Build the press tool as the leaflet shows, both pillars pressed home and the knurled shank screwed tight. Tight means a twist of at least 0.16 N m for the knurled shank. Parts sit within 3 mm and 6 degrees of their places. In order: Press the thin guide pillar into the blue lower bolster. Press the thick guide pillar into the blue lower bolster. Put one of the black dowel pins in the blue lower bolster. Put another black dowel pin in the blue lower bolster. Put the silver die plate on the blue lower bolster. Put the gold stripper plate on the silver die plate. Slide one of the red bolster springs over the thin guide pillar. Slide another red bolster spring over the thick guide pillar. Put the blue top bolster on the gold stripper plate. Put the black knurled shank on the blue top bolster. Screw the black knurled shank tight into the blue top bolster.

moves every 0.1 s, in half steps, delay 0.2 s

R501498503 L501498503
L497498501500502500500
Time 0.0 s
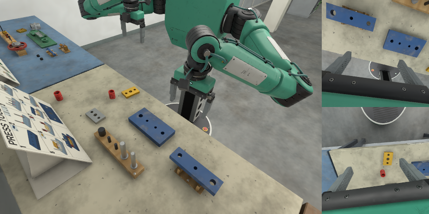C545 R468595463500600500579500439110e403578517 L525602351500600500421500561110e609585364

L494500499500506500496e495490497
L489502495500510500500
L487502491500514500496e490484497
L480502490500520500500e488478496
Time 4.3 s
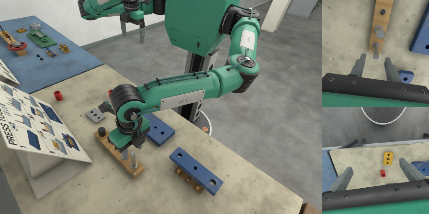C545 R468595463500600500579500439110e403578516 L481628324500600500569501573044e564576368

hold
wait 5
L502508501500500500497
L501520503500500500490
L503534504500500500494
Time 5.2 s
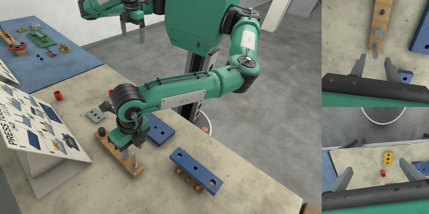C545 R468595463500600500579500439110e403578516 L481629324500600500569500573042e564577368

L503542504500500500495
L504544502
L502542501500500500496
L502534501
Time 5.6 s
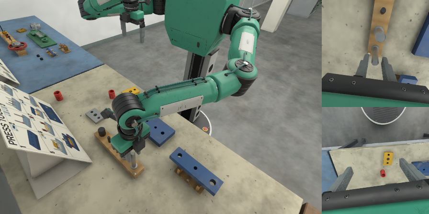C545 R468595463500600500579500439110e403578516 L481638325500600500569500573029e564581369

L501524503
L503512504
hold
hold
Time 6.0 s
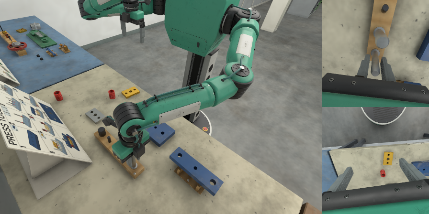C545 R468595463500600500579500439110e403578516 L481644325500600500569500573026e563585369

L502498501500500500474
hold
hold
hold
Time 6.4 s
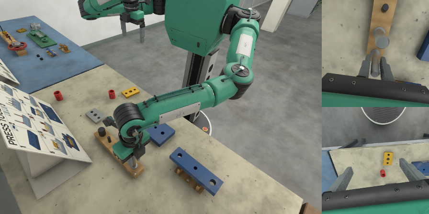C545 R468595463500600500579500439110e403578516 L481644325500600500569500573016e563585370

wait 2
L503490504
L503480504
L502468501
L504458502
L505448507
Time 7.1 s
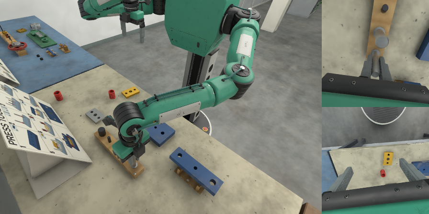C545 R467595463500600500579500439110e403578516 L481642325500600500568500573016e564583369

L511444514e510472494
L522458531
L535476547
L539490556
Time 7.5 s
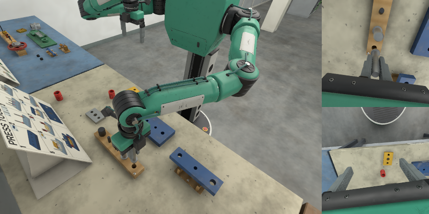C545 R467595463500600500579500439110e403578517 L483631327500600500568500573016e569578367

L541496557
L541498557
L539496556e547504492
L538496558
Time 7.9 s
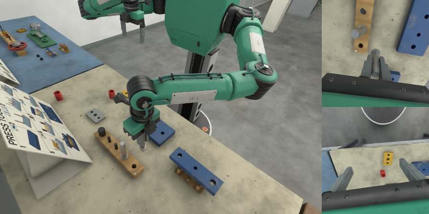C545 R468595463500600500579500439110e403578517 L491630338500600499569500573016e582581364

L539498560
L539498560
L540500558
L538502553
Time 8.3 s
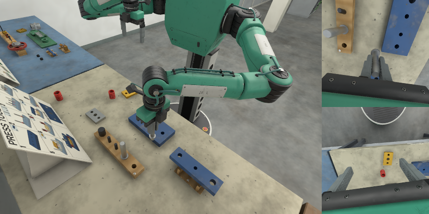C545 R468595463500600500579500439110e403578517 L499629351500600500569500573016e593582363

L534508549
L525518535e521506502
L516526522
L508524511
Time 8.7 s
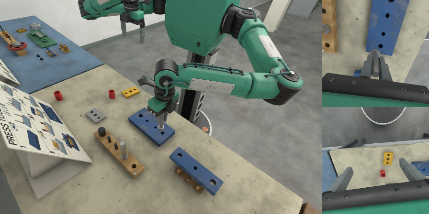C545 R468595463500600500579500439110e403578517 L506631362500600500569500573016e600583363

L504520506
L501508503
hold
hold
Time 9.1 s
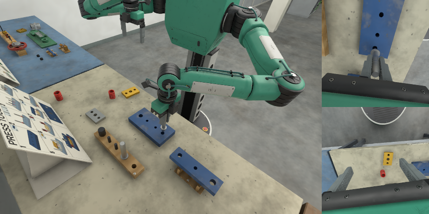C545 R468595463500600500579500439110e403578517 L508636363500600500568500573016e601585363

hold
L500498500
L498502499499502502500
L499506502
L501508503
